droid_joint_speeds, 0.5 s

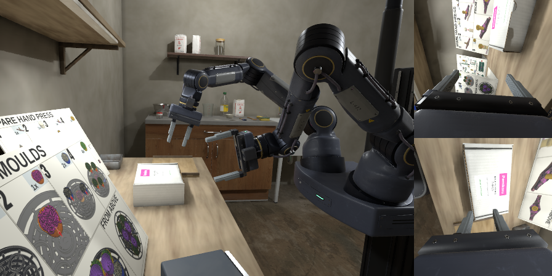R joints 11 48 42 74 -59 67 -56, 621 -139 170, 28 2 -96, 96 8 28, 45. L joints -2 54 32 128 33 -90 -133, 516 63 155, 97 8 -25, -25 -2 -97, 110. Torso joints 491. Base. Camera 629 807 346, -12 -98 -17, -99 11 3

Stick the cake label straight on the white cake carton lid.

[0.41, -0.37, 0.09, 0.36, 0.17, -0.12, -0.21, 0.00, 0.00, 0.00, 0.00, 0.00, 0.00, 0.00, 0.00, 0.00, 0.000, 0.000, 0.000, 0.000]
